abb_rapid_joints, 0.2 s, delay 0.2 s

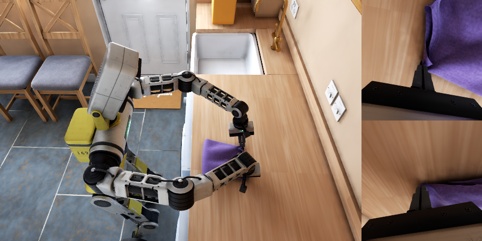R joints 98 16 -115 59 -67 60 -54, 606 -86 936, 17 21 -96, -98 1 -17, 2. L joints 86 19 -90 58 91 -72 -53, 608 90 935, 16 -21 -96, -99 1 -17, 2. Torso joints 416. Base. Camera 387 -644 1998, -6 64 -77, 100 4 -4
T_ROB_R: MoveAbsJ [98.3,16.3,-115.0,58.9,-67.0,59.9,-53.6], vmax, fine, tool0;
T_ROB_R: g_MoveTo 2.0;
T_ROB_L: MoveAbsJ [86.1,18.7,-89.6,57.6,91.0,-72.3,-53.1], vmax, fine, tool0;
T_ROB_L: g_MoveTo 2.3;
Set_torso [416.4];
Set_base [0.0,0.0,0.0];

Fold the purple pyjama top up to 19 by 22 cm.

T_ROB_R: MoveAbsJ [98.0,15.8,-114.8,57.7,-66.8,60.2,-54.3], vmax, fine, tool0;
T_ROB_R: g_MoveTo 17.0;
T_ROB_L: MoveAbsJ [86.2,18.3,-89.5,56.7,91.1,-72.4,-53.7], vmax, fine, tool0;
T_ROB_L: g_MoveTo 17.3;
